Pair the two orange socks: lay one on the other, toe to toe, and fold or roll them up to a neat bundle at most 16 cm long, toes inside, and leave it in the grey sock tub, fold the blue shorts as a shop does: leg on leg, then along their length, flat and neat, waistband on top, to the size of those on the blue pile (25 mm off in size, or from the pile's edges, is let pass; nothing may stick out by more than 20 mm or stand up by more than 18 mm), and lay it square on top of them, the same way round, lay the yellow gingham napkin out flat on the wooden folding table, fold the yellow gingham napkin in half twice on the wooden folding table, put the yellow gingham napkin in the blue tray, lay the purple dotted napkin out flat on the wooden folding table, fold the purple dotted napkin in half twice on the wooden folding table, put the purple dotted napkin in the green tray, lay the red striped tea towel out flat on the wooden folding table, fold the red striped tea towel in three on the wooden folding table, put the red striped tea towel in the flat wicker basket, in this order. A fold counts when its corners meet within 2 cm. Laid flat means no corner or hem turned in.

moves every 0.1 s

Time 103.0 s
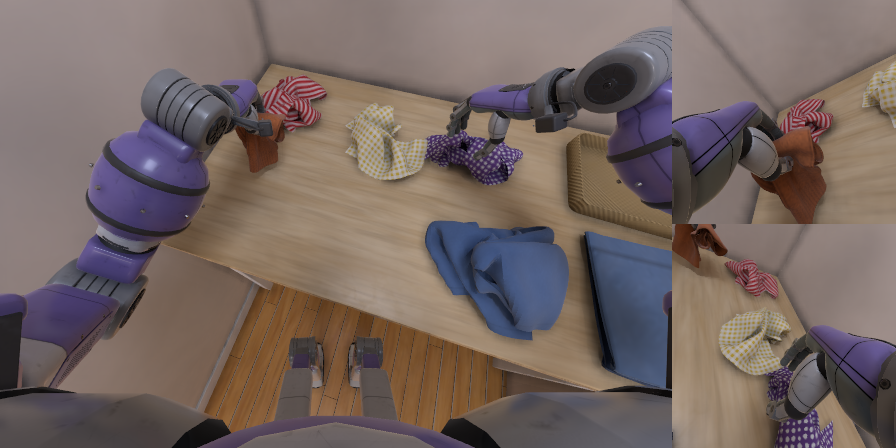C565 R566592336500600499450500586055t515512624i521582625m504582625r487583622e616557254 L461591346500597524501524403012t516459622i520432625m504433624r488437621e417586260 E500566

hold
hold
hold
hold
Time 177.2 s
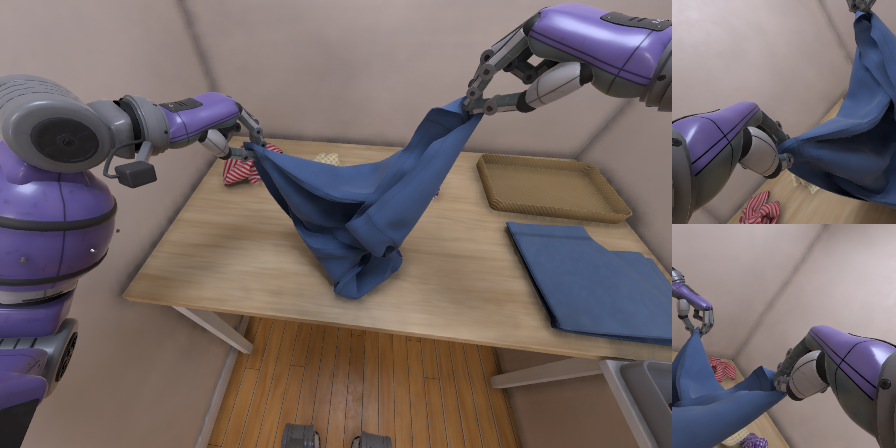C551 R544533324464580548452440564000t518545622i523551624m506553625r490543556e615559248 L465558336529588537447547429000t518456622i524443625m506446624r490457556e404580262 E506552

R502491501501500501500 L491469499505503496500
R502491502502500501500 L491469499505503496500e497492507
R502491502502500502500 L491469499505504496500e498492508
R503491501502500502500 L492469499505504496500e498491509
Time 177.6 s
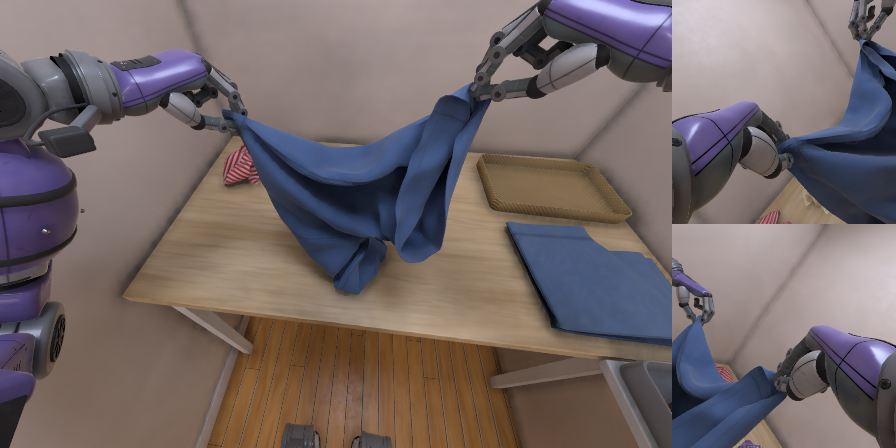C551 R545529325462578550454437563000t518545622i523551624m506553625r490543556e615558249 L461545335536584542446555436000t518456622i524443625m506446624r490457556e402576265 E506552

R503490501502500501500 L492470499504504496500
R502490502502500501500 L492470498504504495500
R502491502502500501500 L492469498505504495500
R502492501502500501500 L492470499505503496500
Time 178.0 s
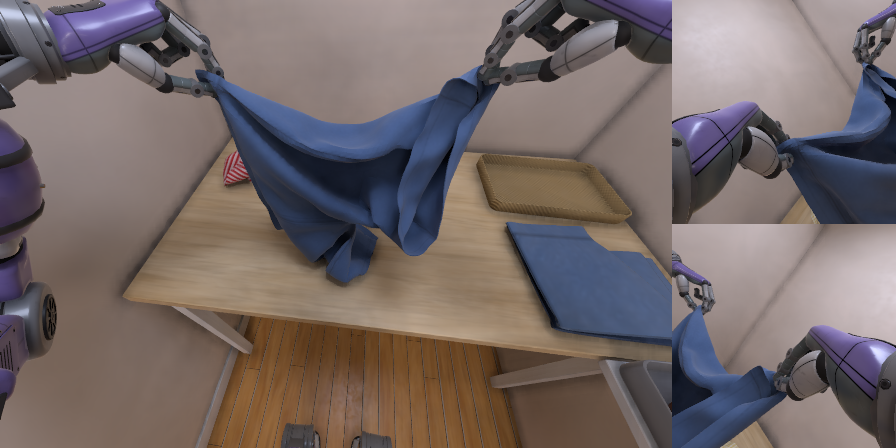C551 R546525326461576552455435561000t518545622i523551624m506553625r490543556e615557250 L458531335544578545446563443000t518456622i524443625m506446624r490457556e401572268 E506552

R502493501 L493475499504502497500
R502495501501500501500 L495483499503502497500
L498492500
R500499500 L500497500
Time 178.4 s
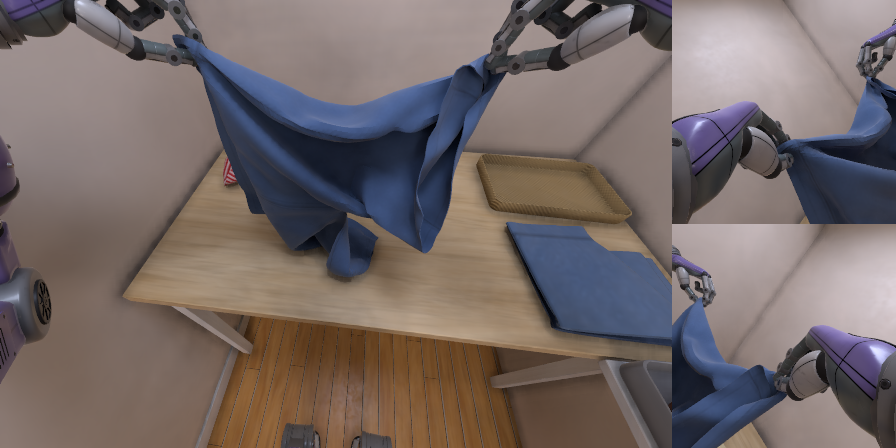C551 R546523326460574553455433560000t518545622i523551624m506553625r490543556e615557251 L456524335548574547447567448000t518456622i524443625m506446624r490457556e400569271 E506552

hold
hold
hold
hold
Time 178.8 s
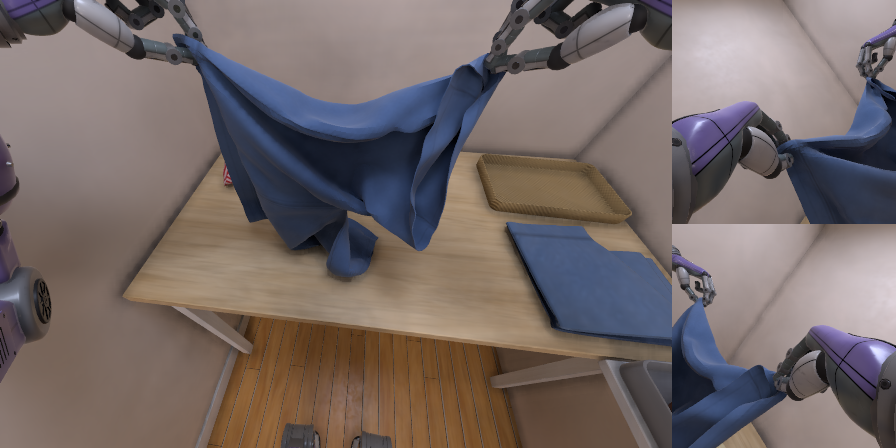C551 R546523326460574553455433560000t518545622i523551624m506553625r490543556e615557251 L456523335548574547447567448000t518456622i524443625m506446624r490457556e400569271 E506552

E500495
E500478
E500459
E500451
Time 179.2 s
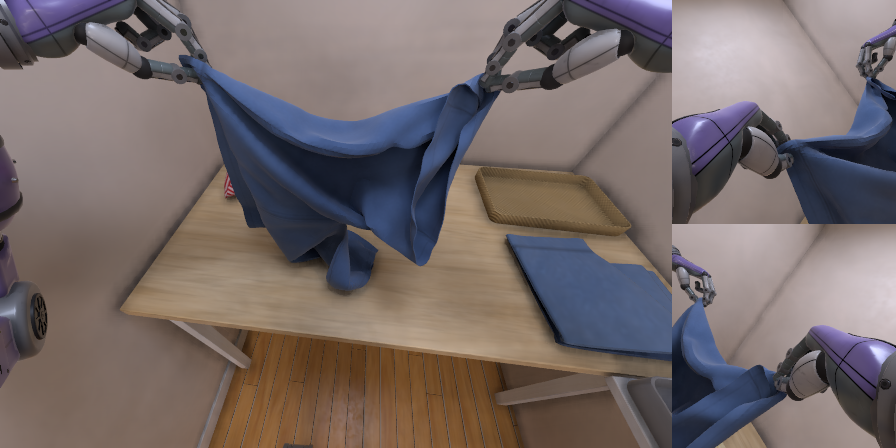C547 R546524325460574553455433560000t518545622i523551624m506553625r490543556e615558250 L456525334548574547447567447000t518456622i524443625m506446624r490457556e400570270 E506548

E500463
hold
hold
hold
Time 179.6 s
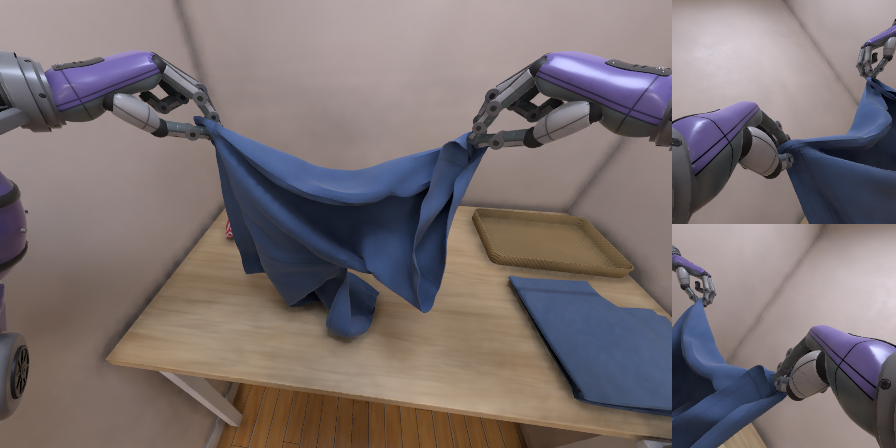C540 R546527324460574553455433560000t518545622i523551624m506553625r490543556e615561248 L456528332548574547447567447000t518456622i524443625m506446624r490457556e400573268 E506540

hold
hold
hold
hold
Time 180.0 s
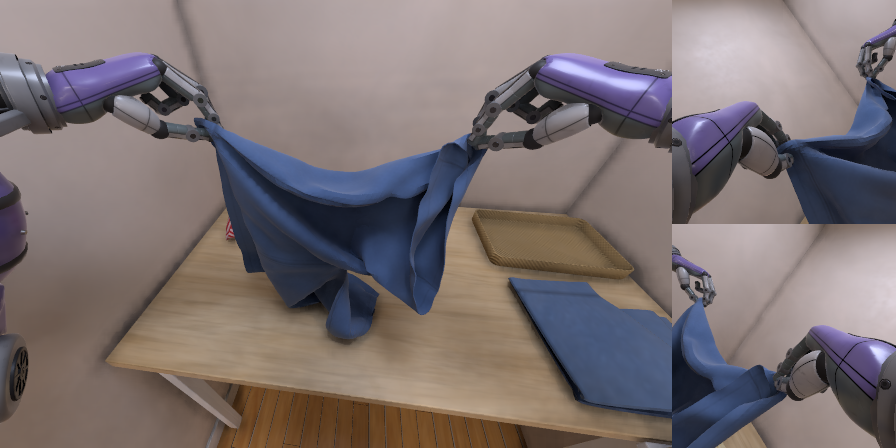C540 R546527324460574553455433560000t518545622i523551624m506553625r490543556e615561248 L456528332548574547447567447000t518456622i524443625m506446624r490457556e400573268 E506540

hold
hold
hold
hold
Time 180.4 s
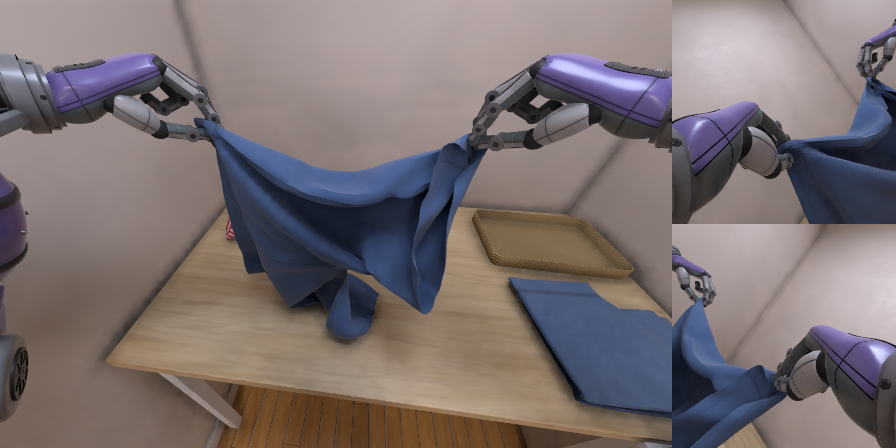C540 R546527324460574553455433560000t518545622i523551624m506553625r490543556e615561248 L456528332548574547447567447000t518456622i524443625m506446624r490457556e400573268 E506540

hold
hold
hold
hold
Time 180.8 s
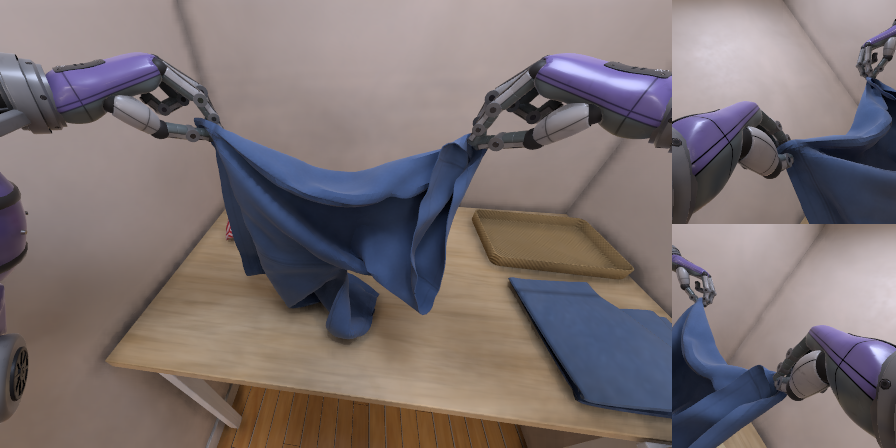C540 R546527324460574553455433560000t518545622i523551624m506553625r490543556e615561248 L456528332548574547447567447000t518456622i524443625m506446624r490457556e400573268 E506540

hold
hold
hold
hold
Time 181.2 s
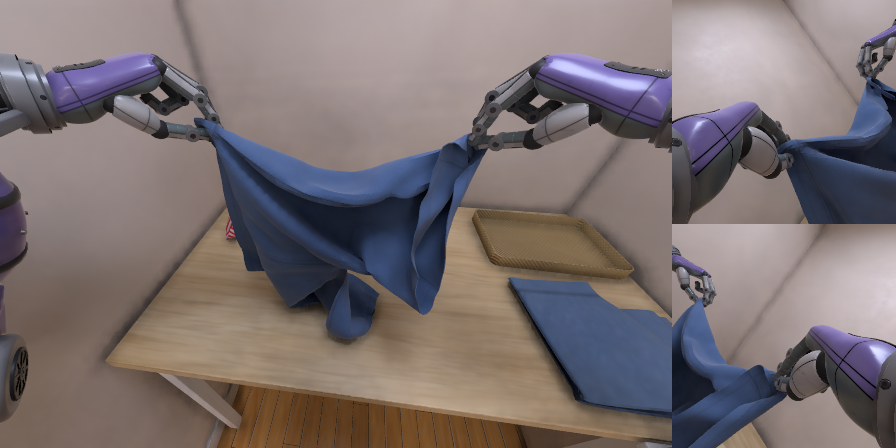C540 R546527324460574553455433560000t518545622i523551624m506553625r490543556e615561248 L456528332548574547447567447000t518456622i524443625m506446624r490457556e400573268 E506540

hold
hold
hold
hold
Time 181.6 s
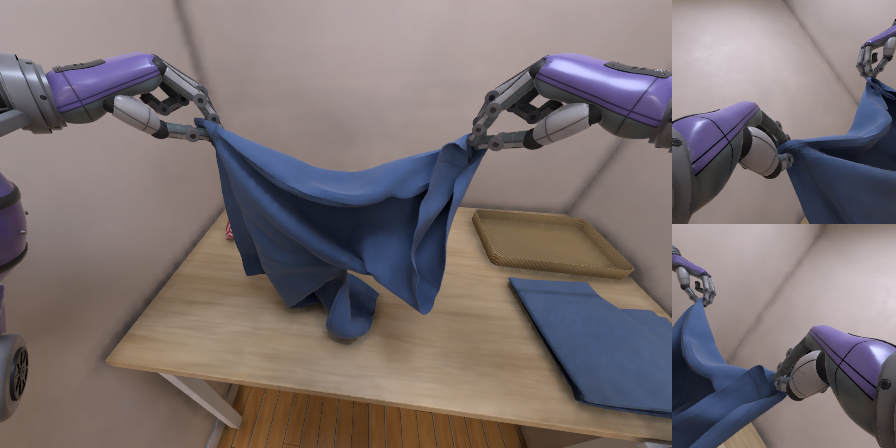C540 R546527324460574553455433560000t518545622i523551624m506553625r490543556e615561248 L456528332548574547447567447000t518456622i524443625m506446624r490457556e400573268 E506540

hold
R501500500 L501499500
R506501499 L507500500
R512501498 L514500500500501500500
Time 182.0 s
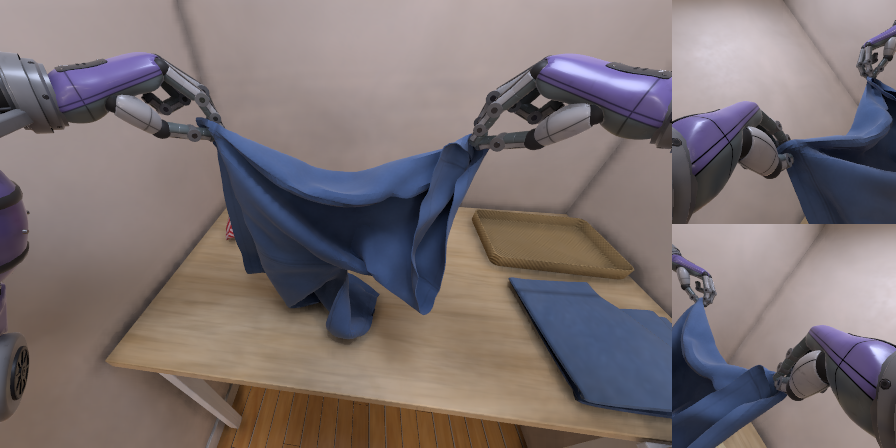C540 R547527323460574553455433560000t518545622i523551624m506553625r490543556e615561247 L457528332548574547447567447000t518456622i524443625m506446624r490457556e400573269 E506540

R519502498499501499500 L523500500
R524503498 L530501501500501501500e512499515
R527502498499501499500 L533501501500502501500
R527502497 L534501501
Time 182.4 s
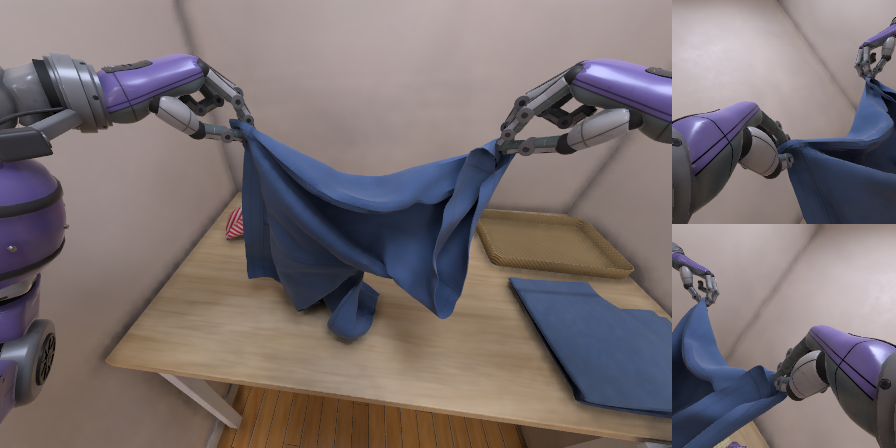C540 R557528323461576553455434561000t518545622i523551624m506553625r490543556e618560241 L469528332548575546446566448000t518456622i524443625m506446624r490457556e404572274 E506540

R527502497499501499500 L534501500500502500500
R527503497 L534501500499502500500
R528503498498500499500 L533501501
R527504498 L533501501500501500500
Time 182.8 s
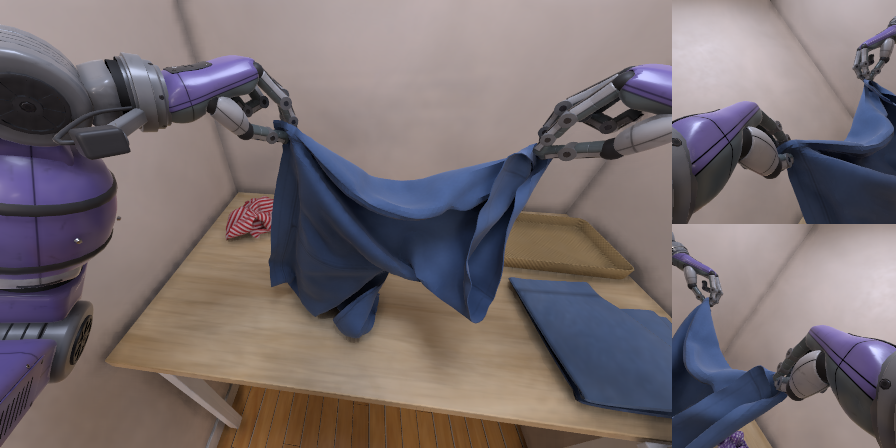C540 R568529321462577552455436562000t518545622i523551624m506553625r490543556e620560235 L484529333548576544444565449000t518456622i524443625m506446624r490457556e411571281 E506540

R527503497499501499500 L533501500500502500500
R527503497499501499500 L533501500500502500500
R526502497499501499500 L533501500500502500500
R526503497498501499500 L533501500500502500500
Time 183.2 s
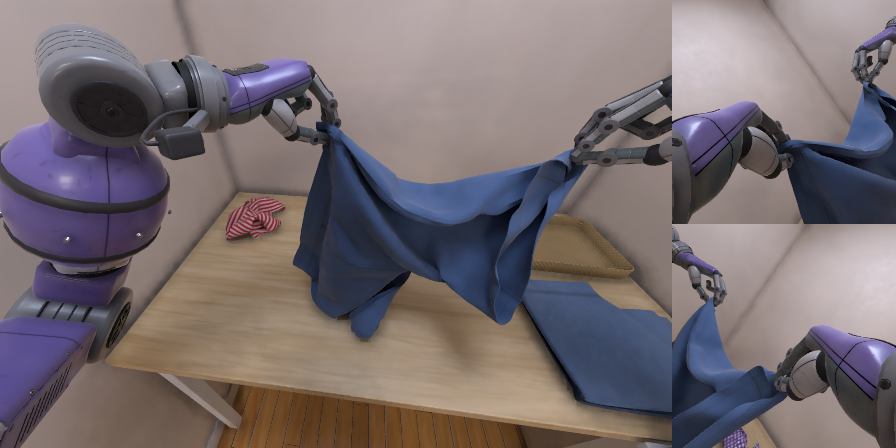C540 R580531320464578551455437563000t518545622i523551624m506553625r490543556e620562231 L498529333549576542443565450000t518456622i524443625m506446624r490457556e420570288 E506540

R524506497498501499500 L529504499499502501500e524500511
R520509497498501498500 L524507498499502502500
R514515496498500498500 L517511496499502502500
R509519495497500498500 L511514494498503502500
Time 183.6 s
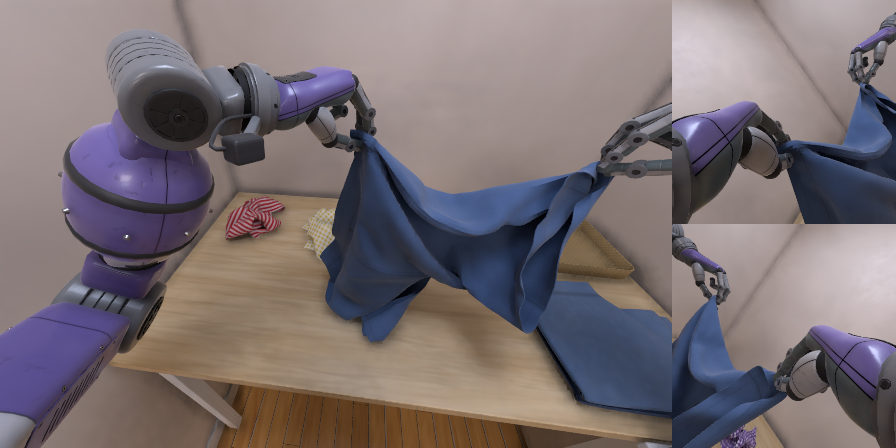C540 R589535319466580549454440565000t518545622i523551624m506553625r490543556e619563229 L509532332548578540439563451000t518456622i524443625m506446624r490457556e428571291 E506540

R504523495496500498500 L506518492498503502500
R502524494496500497500 L503519491498503503500
R500524494497500497500 L499518490498503503500
R499524494497500498500 L496516489497503503500
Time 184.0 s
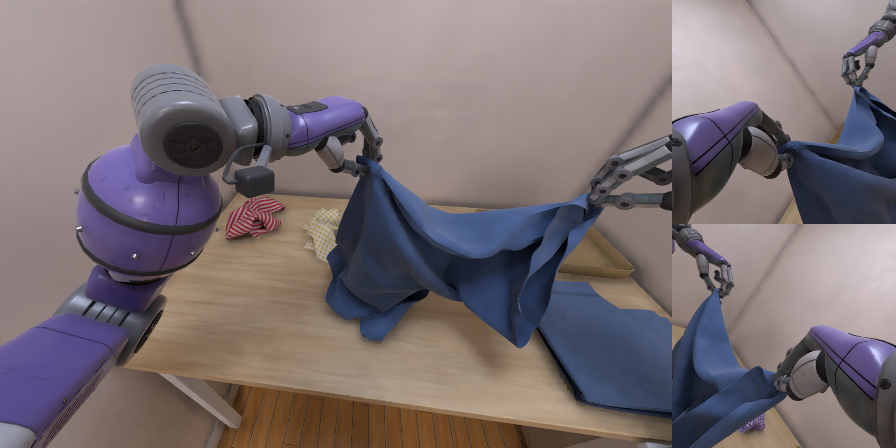C540 R590545316469583545452445568000t518545622i523551624m506553625r490543556e617568225 L510540328547581535435559452000t518456622i524443625m506446624r490457556e427574288 E506540

R497524493496500498500 L494516488497503503500
R495524492496500497500 L493516487498503503500
R495524493496500497500 L493516487498503502500
R495524493496500498500 L493516487498503503500
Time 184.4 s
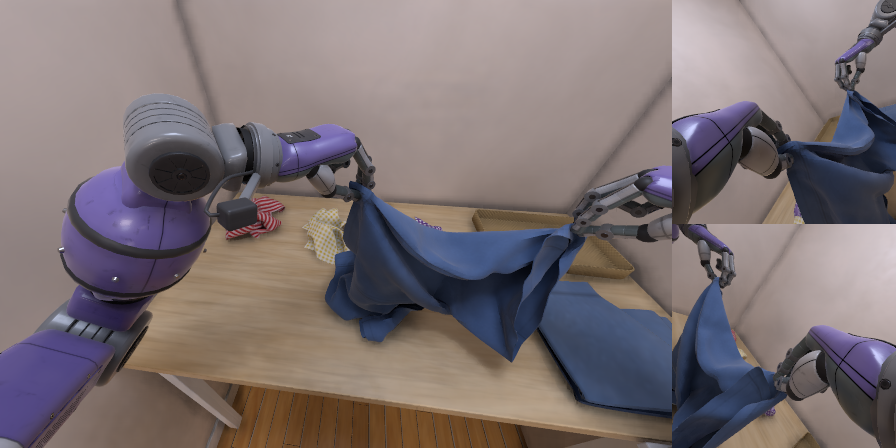C540 R588556313472587541450450571000t518545622i523551624m506553625r490543556e615573221 L507548323545584531431554453000t518456622i524443625m506446624r490457556e422577283 E506540

R495523493497500498500 L493515487498503503500
R494524492497500497500 L493516486498503503500
R494524492496500497500 L493516487498503503500
R495524492496500498500 L493516487498503503500
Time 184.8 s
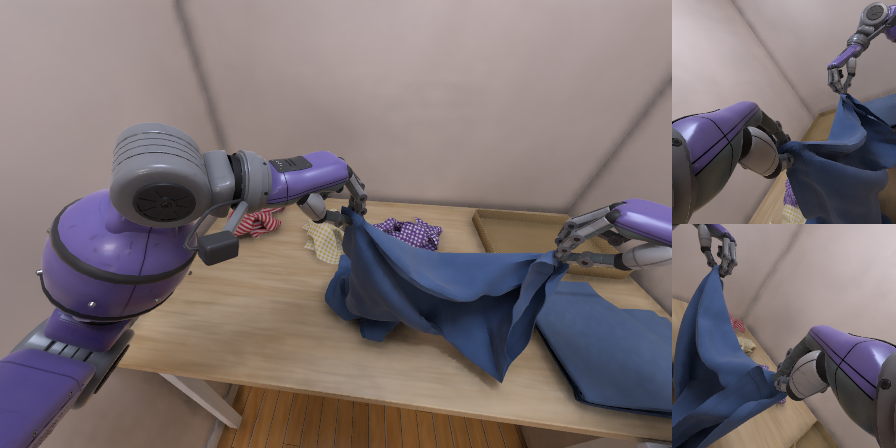C540 R586566310475590537449456574000t518545622i523551624m506553625r490543556e612577217 L505555317543587527426550455000t518456622i524443625m506446624r490457556e418580279 E506540

R495524493496500498500 L492516487498503503500
R494523493496500497500 L492516487498504503500
R494523493496500497500 L492517489498504503500
R495522493496500497500 L492517491498504503500
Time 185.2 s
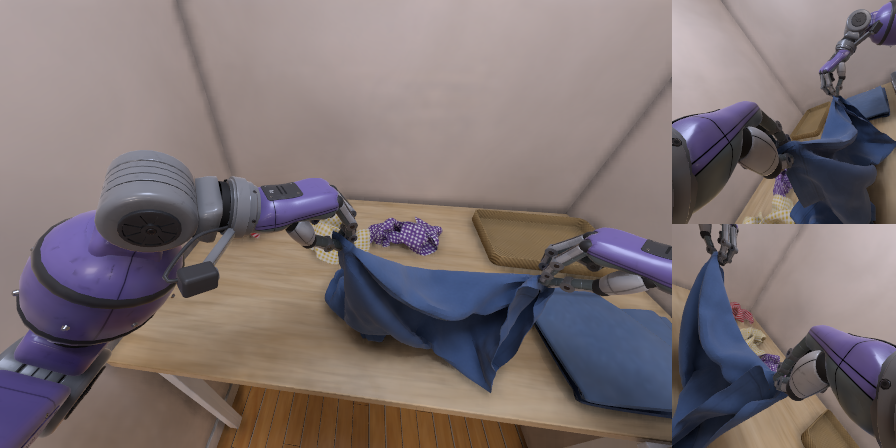C540 R584577306478592532447462576000t518545622i523551624m506553625r490543556e609581212 L501562312540589522422546457000t518456622i524443625m506446624r490457556e412582273 E506540

R495522493496500498500 L492518491498505504500
R495522493496500498500 L491518491498505504500
R495521493496499497500 L491517491498504504500
R495521493496499497500 L491517492498504504500
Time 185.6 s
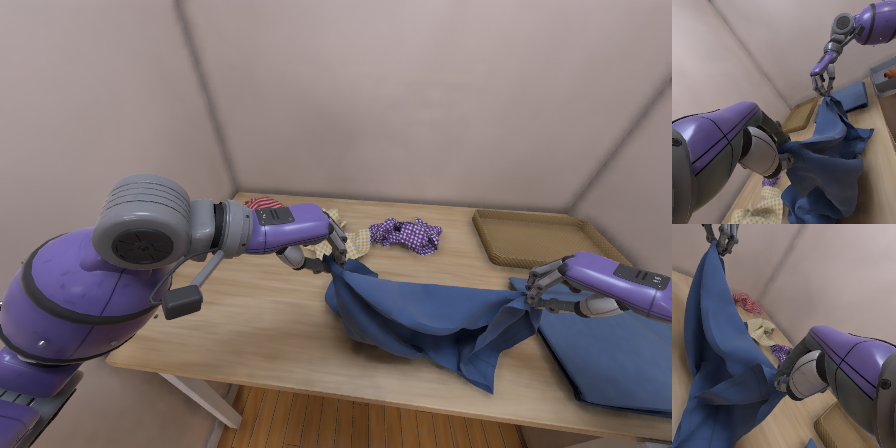C540 R582586303482595526446468578000t518545622i523551624m506553625r490543556e607582208 L497570307536592517417540461000t518456622i524443625m506446624r490457556e407582267 E506540

R495522493496500497500 L491518492498505504500e492502487
R495521493496500497500 L491518492498505504500
R495522493496500497500 L491518491498504504500
R495521493496500497500 L492517491498504504500
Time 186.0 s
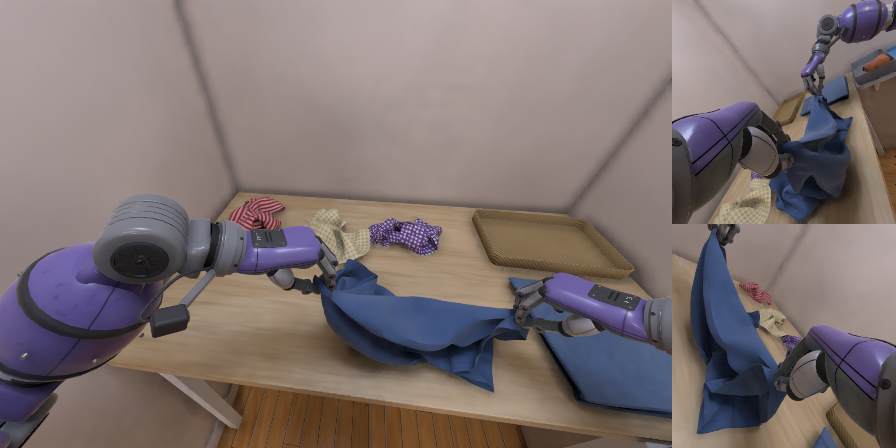C540 R580596300486597521444475579000t518545622i523551624m506553625r490543556e605584205 L493578304532594513412534466000t518456622i524443625m506446624r490457556e403583261 E506540

R496517494497500498500 L494514493499504503500
R497512496498500498500 L495510495499503502500
R498507498 L497505498
R500502500499500500500
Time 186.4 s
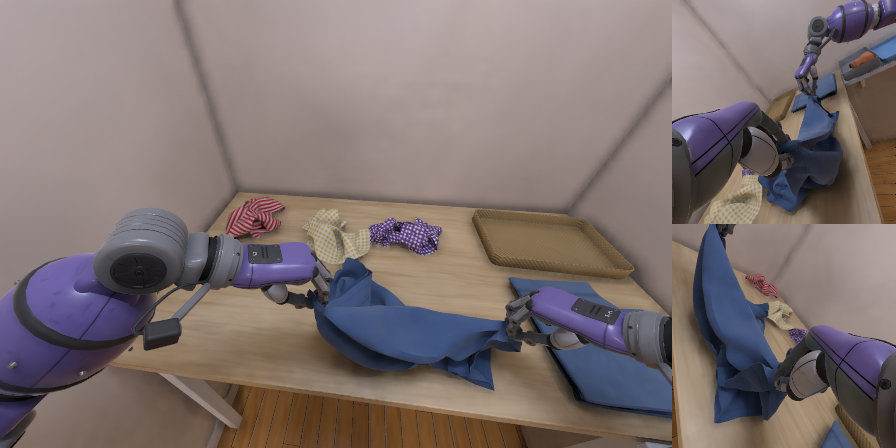C540 R579602298488598517444479580000t518545622i523551624m506553625r490543556e604584203 L491582301530595510410531469000t518456622i524443625m506446624r490457556e401582258 E506540

R500500500 L500500500
hold
hold
hold
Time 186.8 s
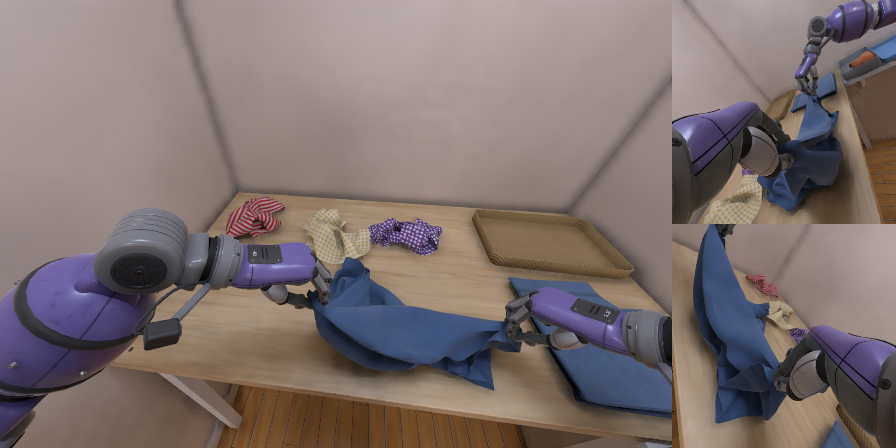C540 R579602298488598517444479580000t518545622i523551624m506553625r490543556e604584203 L491582301529595510410531469000t518456622i524443625m506446624r490457556e401582258 E506540

E498504
E492521
E483543
E477558
